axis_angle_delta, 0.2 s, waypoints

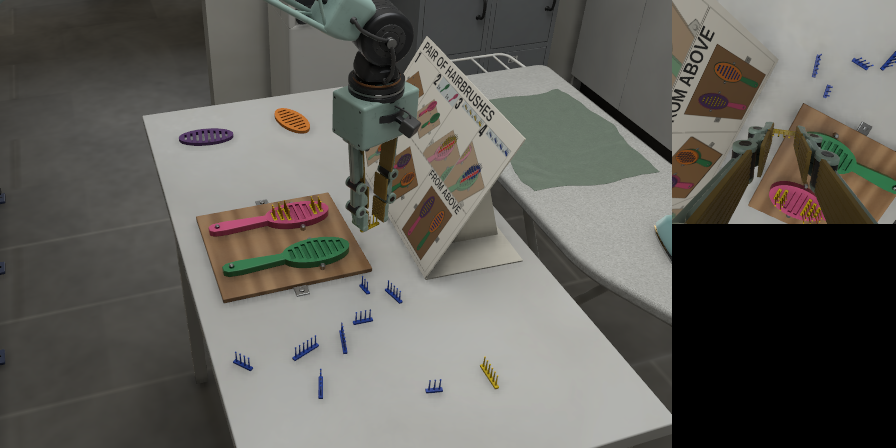R 999 -9 973, 0 0 -100, -94 -34 0, 33. Base. Camera 577 -1039 1779, 26 76 -60, 95 -32 1

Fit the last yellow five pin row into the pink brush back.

position: -1.0 1.6 0.1; rotation: 0.00 0.00 1.00 9.5; gripper: 0.0
base: 0.0 0.0 0.0
